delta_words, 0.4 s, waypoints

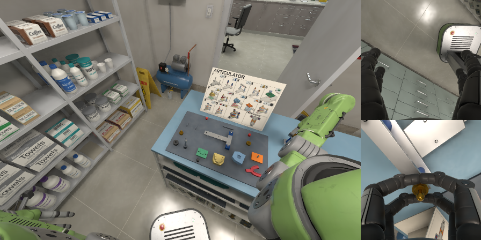R 630 620 392, 0 100 0, -84 0 -54, 0, tips 18 -6 129, 18 4 129, -18 5 129, -18 -5 129. L -485 611 10, 0 100 0, 98 0 17, 126, tips 18 74 147, 18 -74 147, -18 -74 147, -18 74 147. Base. Head -10 50. Camera 698, 0 77 64, 100 0 0

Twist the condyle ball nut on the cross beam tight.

R right 1 near 1 cw 53t500516489i500477481m500475481r500525480 L right 0 B500500500
